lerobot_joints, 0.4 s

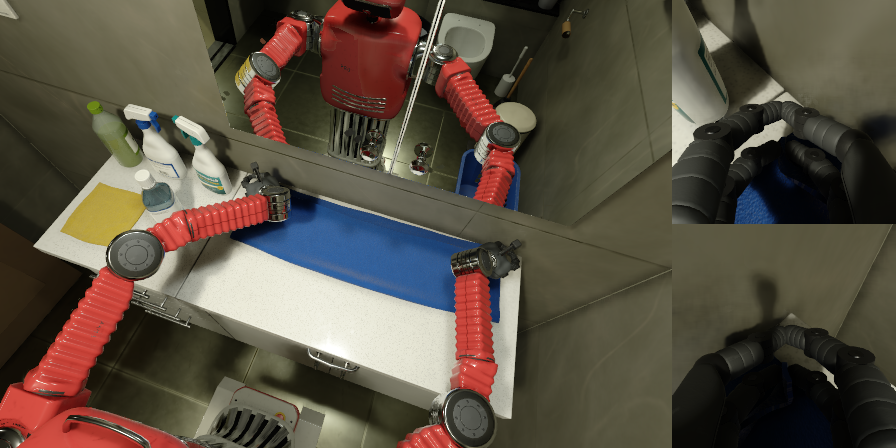R joints 97 43 -91 51 -138 61 -21, 797 -581 48, 56 -58 -59, -72 -69 0, 0, tips 18 -3 147, 18 6 148, -18 9 148, -18 -8 148. L joints 112 3 -127 53 -112 78 14, 791 191 50, 54 60 -59, 74 -67 -1, 0, tips 19 3 147, 18 -6 148, -18 -9 148, -18 8 148. Torso joints 314. Camera 257 -206 922, 48 11 -87, 32 -95 5
{"right_j1.pos": 97.0, "right_j2.pos": 43.0, "right_j3.pos": -91.4, "right_j4.pos": 51.5, "right_j5.pos": -138.5, "right_j6.pos": 60.6, "right_j7.pos": -20.7, "right_grip.pos": 0, "right_thumb_x.pos": 18.3, "right_thumb_y.pos": -3.3, "right_thumb_z.pos": 146.8, "right_index_x.pos": 18.4, "right_index_y.pos": 5.9, "right_index_z.pos": 147.6, "right_middle_x.pos": -18.4, "right_middle_y.pos": 8.6, "right_middle_z.pos": 148.4, "right_ring_x.pos": -18.4, "right_ring_y.pos": -8.1, "right_ring_z.pos": 148.2, "left_j1.pos": 112.1, "left_j2.pos": 2.6, "left_j3.pos": -126.6, "left_j4.pos": 53.3, "left_j5.pos": -111.7, "left_j6.pos": 78.2, "left_j7.pos": 13.9, "left_grip.pos": 0, "left_thumb_x.pos": 18.7, "left_thumb_y.pos": 2.9, "left_thumb_z.pos": 147.3, "left_index_x.pos": 18.4, "left_index_y.pos": -6.2, "left_index_z.pos": 148.0, "left_middle_x.pos": -18.4, "left_middle_y.pos": -8.7, "left_middle_z.pos": 148.3, "left_ring_x.pos": -18.4, "left_ring_y.pos": 7.9, "left_ring_z.pos": 148.5, "t1.pos": 314.3}

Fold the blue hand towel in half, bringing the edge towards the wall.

{"right_j1.pos": 97.1, "right_j2.pos": 42.8, "right_j3.pos": -92.3, "right_j4.pos": 51.1, "right_j5.pos": -138.2, "right_j6.pos": 60.0, "right_j7.pos": -20.2, "right_grip.pos": 0, "right_thumb_x.pos": 18.3, "right_thumb_y.pos": 23.4, "right_thumb_z.pos": 129.5, "right_index_x.pos": 18.4, "right_index_y.pos": -33.5, "right_index_z.pos": 120.0, "right_middle_x.pos": -18.4, "right_middle_y.pos": -32.8, "right_middle_z.pos": 119.9, "right_ring_x.pos": -18.4, "right_ring_y.pos": 32.7, "right_ring_z.pos": 119.9, "left_j1.pos": 110.7, "left_j2.pos": 3.4, "left_j3.pos": -123.9, "left_j4.pos": 53.4, "left_j5.pos": -114.6, "left_j6.pos": 79.3, "left_j7.pos": 13.8, "left_grip.pos": 0, "left_thumb_x.pos": 18.6, "left_thumb_y.pos": -24.3, "left_thumb_z.pos": 129.3, "left_index_x.pos": 18.4, "left_index_y.pos": 32.5, "left_index_z.pos": 120.0, "left_middle_x.pos": -18.4, "left_middle_y.pos": 32.1, "left_middle_z.pos": 120.0, "left_ring_x.pos": -18.4, "left_ring_y.pos": -32.7, "left_ring_z.pos": 119.9, "t1.pos": 313.9}
